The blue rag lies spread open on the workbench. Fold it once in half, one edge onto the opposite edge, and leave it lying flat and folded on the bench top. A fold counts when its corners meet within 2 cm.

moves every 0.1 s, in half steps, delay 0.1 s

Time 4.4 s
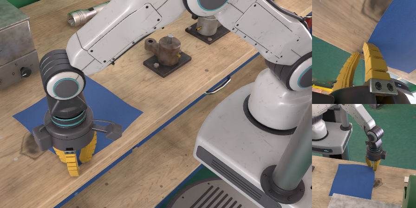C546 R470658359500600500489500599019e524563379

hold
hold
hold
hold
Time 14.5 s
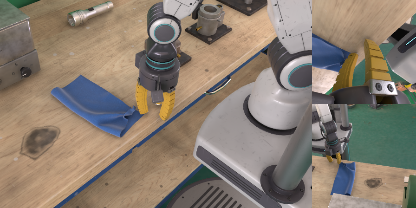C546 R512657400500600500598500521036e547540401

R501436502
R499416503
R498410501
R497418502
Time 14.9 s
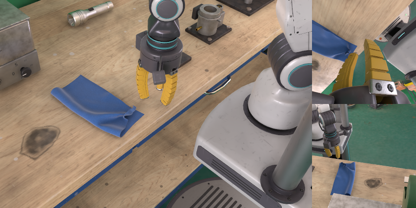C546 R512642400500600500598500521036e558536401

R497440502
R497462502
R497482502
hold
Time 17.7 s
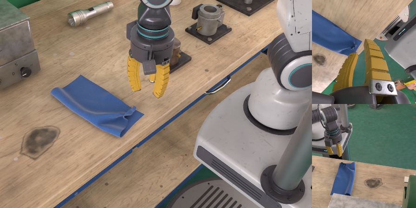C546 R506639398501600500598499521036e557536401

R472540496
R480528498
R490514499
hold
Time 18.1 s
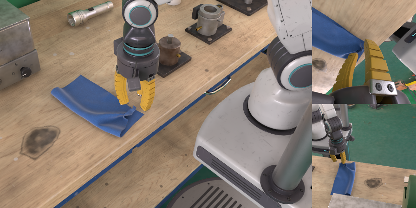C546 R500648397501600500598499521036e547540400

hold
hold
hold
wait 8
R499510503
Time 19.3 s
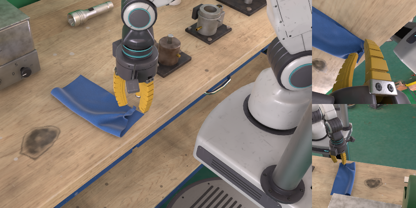C546 R500649397500600500598500521036e546541400

R499520503
R499522503
R499518503
R501510502
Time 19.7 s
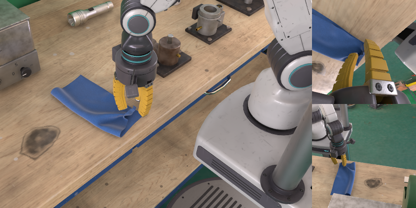C546 R499652397500600500598499521036e544542400

R501504502
hold
hold
R500500500500500500464
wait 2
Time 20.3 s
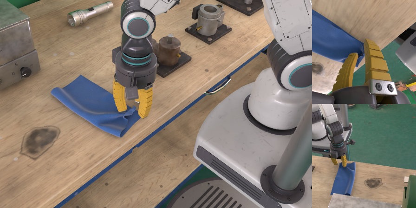C546 R499653397500600500598500521036e543542400

hold
hold
hold
hold
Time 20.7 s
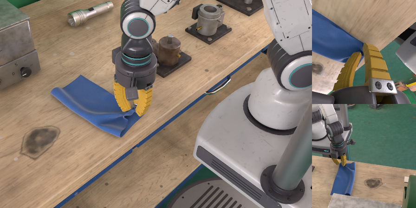C546 R499653397500600500598500521012e543543400

hold
hold
hold
hold
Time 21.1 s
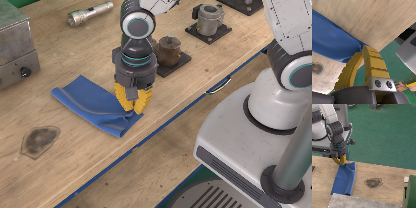C546 R499653397500600500598500521002e543543400

hold
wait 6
R502500503
R508498505
R513500506
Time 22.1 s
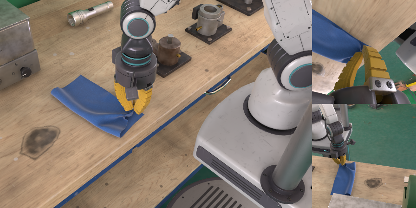C546 R499653397500600500598500521002e543543400

R517502509
R517504509
R514506508
R510504505
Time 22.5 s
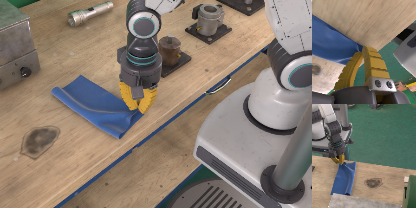C546 R502654398500600500598500521002e545542400

hold
R501500502
hold
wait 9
R504504502500500500535
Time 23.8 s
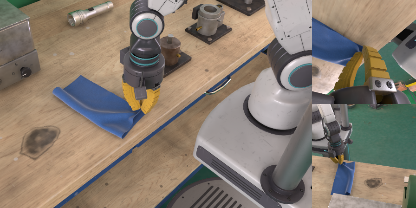C546 R504655399500600500598500521002e545542400

R504506502
R504506502
hold
hold
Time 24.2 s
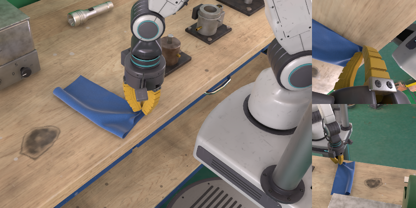C546 R504656399500600500598499521004e544542400

R499498503
hold
hold
hold
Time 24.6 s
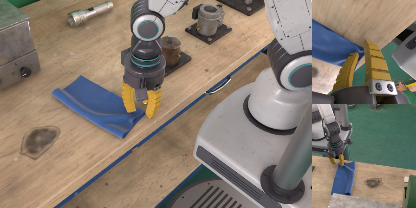C546 R504656399500600500598500521032e544542400

hold
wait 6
R501486502
R501468502
R504442502
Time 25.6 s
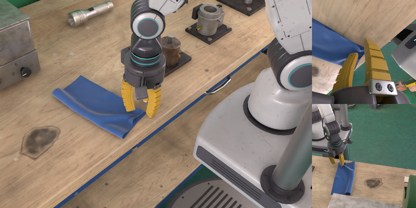C546 R504653399500600500598500521036e545541400

R508422502
R512414504
R516420504
R512442504
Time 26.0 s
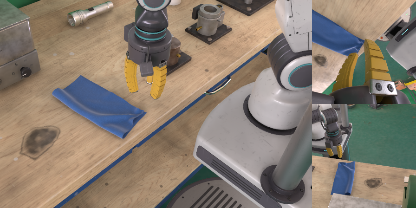C546 R506637399500600500598500521036e557536401

R509466504
R505484504
hold
hold
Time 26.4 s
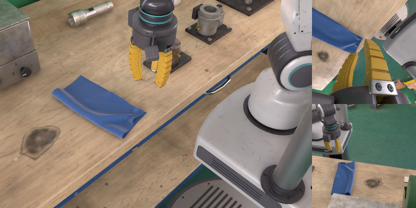C546 R508630399500600500598500521036e564534401

hold
hold
hold
hold
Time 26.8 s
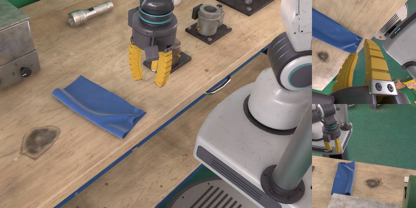C546 R508630399500600500598500521036e564534401

hold
hold
hold
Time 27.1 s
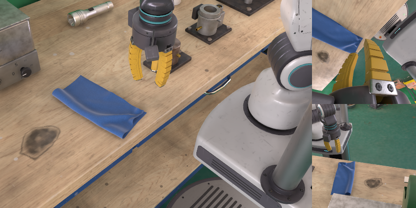C546 R508630399500600500598500521036e564534401

hold
hold
hold
hold
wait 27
done
